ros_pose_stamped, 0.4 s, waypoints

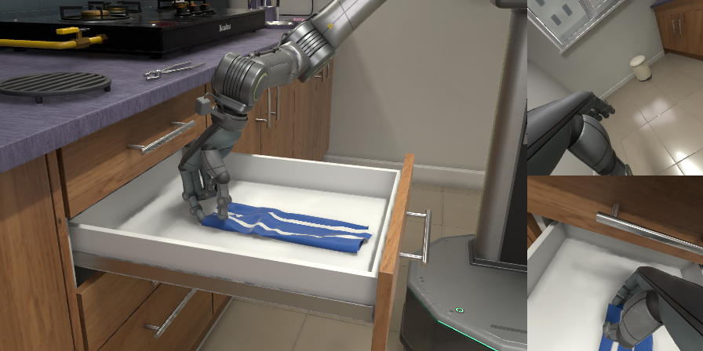R 532 -638 598, 26 29 -92, -26 -90 -36, 20, tips 18 29 148, 18 82 149, 8 52 89, -12 48 78, -26 47 71. L 729 265 913, 0 0 -100, -100 0 0, 114, tips 18 13 147, 25 -124 148, 5 -125 149, -15 -125 145, -33 -123 122. Camera 1328 -280 998, -89 -29 -35, -31 95 1
right_pose: {position: {x: 0.5320, y: -0.6379, z: 0.5980}, orientation: {x: -0.968, y: 0.151, z: -0.110, w: 0.168}}
right_gripper: {position: 0.0200}
right_thumb: {thumb_x: 0.0181, thumb_y: 0.0291, thumb_z: 0.1478}
right_index: {index_x: 0.0180, index_y: 0.0821, index_z: 0.1493}
right_middle: {middle_x: 0.0076, middle_y: 0.0517, middle_z: 0.0888}
right_ring: {ring_x: -0.0117, ring_y: 0.0477, ring_z: 0.0783}
right_little: {little_x: -0.0256, little_y: 0.0466, little_z: 0.0707}
left_pose: {position: {x: 0.7286, y: 0.2648, z: 0.9129}, orientation: {x: -0.707, y: 0.707, z: 0.001, w: 0.000}}
left_gripper: {position: 0.1142}
left_thumb: {thumb_x: 0.0179, thumb_y: 0.0126, thumb_z: 0.1470}
left_index: {index_x: 0.0251, index_y: -0.1241, index_z: 0.1484}
left_middle: {middle_x: 0.0048, middle_y: -0.1245, middle_z: 0.1491}
left_ring: {ring_x: -0.0149, ring_y: -0.1253, ring_z: 0.1446}
left_little: {little_x: -0.0334, little_y: -0.1230, little_z: 0.1224}

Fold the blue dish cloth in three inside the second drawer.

right_pose: {position: {x: 0.5332, y: -0.6131, z: 0.6009}, orientation: {x: -0.961, y: 0.154, z: -0.114, w: 0.201}}
right_gripper: {position: 0.0197}
right_thumb: {thumb_x: 0.0181, thumb_y: 0.0295, thumb_z: 0.1478}
right_index: {index_x: 0.0174, index_y: 0.0820, index_z: 0.1493}
right_middle: {middle_x: 0.0075, middle_y: 0.0521, middle_z: 0.0887}
right_ring: {ring_x: -0.0121, ring_y: 0.0477, ring_z: 0.0784}
right_little: {little_x: -0.0253, little_y: 0.0466, little_z: 0.0712}
left_pose: {position: {x: 0.7288, y: 0.2650, z: 0.9127}, orientation: {x: -0.707, y: 0.707, z: 0.001, w: 0.000}}
